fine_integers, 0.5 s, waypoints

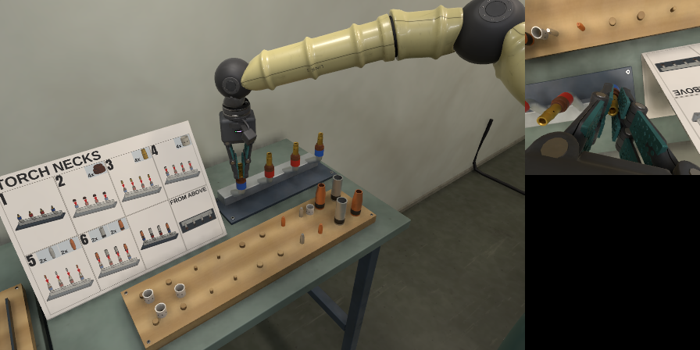R 789 232 123, 0 0 -100, 24 97 0, 10. Camera 55 452 643, 76 -29 -58, -37 -93 -2
78881,23235,12338,-3750,-31183,-57,1037

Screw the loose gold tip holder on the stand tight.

78809,23198,12129,-19783,-24383,119,12
